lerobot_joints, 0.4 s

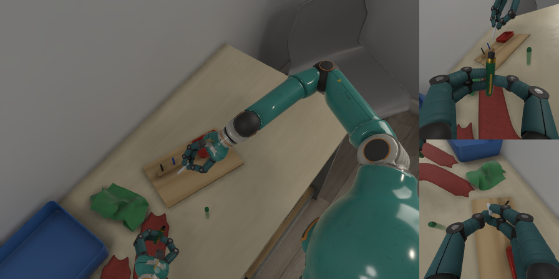R joints 85 68 -56 120 -123 51 -68, 572 -76 901, 56 50 -66, 77 -60 20, 0, tips 0 -5 144, 12 9 146, -12 1 144. L joints 39 41 5 110 -90 64 -156, 539 153 891, 41 -85 -34, -88 -27 -40, 7, tips 0 13 129, 12 -11 130, -12 -11 130. Torso joints 390. Base. Camera 182 417 2010, 29 -46 -84, -88 -48 -4
{"right_j1.pos": 84.9, "right_j2.pos": 68.0, "right_j3.pos": -56.4, "right_j4.pos": 119.9, "right_j5.pos": -123.4, "right_j6.pos": 51.1, "right_j7.pos": -68.0, "right_grip.pos": 0, "right_thumb_x.pos": 0.0, "right_thumb_y.pos": -5.0, "right_thumb_z.pos": 144.0, "right_index_x.pos": 11.5, "right_index_y.pos": 8.6, "right_index_z.pos": 146.5, "right_middle_x.pos": -11.5, "right_middle_y.pos": 1.1, "right_middle_z.pos": 143.7, "left_j1.pos": 38.8, "left_j2.pos": 41.3, "left_j3.pos": 4.7, "left_j4.pos": 110.3, "left_j5.pos": -90.5, "left_j6.pos": 64.2, "left_j7.pos": -155.6, "left_grip.pos": 6, "left_thumb_x.pos": 0.0, "left_thumb_y.pos": 13.5, "left_thumb_z.pos": 128.8, "left_index_x.pos": 11.5, "left_index_y.pos": -10.9, "left_index_z.pos": 129.8, "left_middle_x.pos": -11.5, "left_middle_y.pos": -10.8, "left_middle_z.pos": 129.9, "t1.pos": 390.2, "forward.pos": 0.0, "left.pos": 0.0, "turn_left.pos": 0.0}

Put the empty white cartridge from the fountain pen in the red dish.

{"right_j1.pos": 73.2, "right_j2.pos": 76.4, "right_j3.pos": -51.3, "right_j4.pos": 121.9, "right_j5.pos": -131.8, "right_j6.pos": 47.5, "right_j7.pos": -52.4, "right_grip.pos": 0, "right_thumb_x.pos": 0.0, "right_thumb_y.pos": 8.7, "right_thumb_z.pos": 136.4, "right_index_x.pos": 11.5, "right_index_y.pos": -8.4, "right_index_z.pos": 137.5, "right_middle_x.pos": -11.5, "right_middle_y.pos": -6.3, "right_middle_z.pos": 140.0, "left_j1.pos": 38.8, "left_j2.pos": 41.3, "left_j3.pos": 4.7, "left_j4.pos": 110.3, "left_j5.pos": -90.5, "left_j6.pos": 64.2, "left_j7.pos": -155.6, "left_grip.pos": 0, "left_thumb_x.pos": 0.0, "left_thumb_y.pos": 1.2, "left_thumb_z.pos": 121.4, "left_index_x.pos": 11.5, "left_index_y.pos": -0.6, "left_index_z.pos": 123.9, "left_middle_x.pos": -11.5, "left_middle_y.pos": -0.7, "left_middle_z.pos": 124.5, "t1.pos": 390.1, "forward.pos": 0.0, "left.pos": -0.2, "turn_left.pos": 0.0}
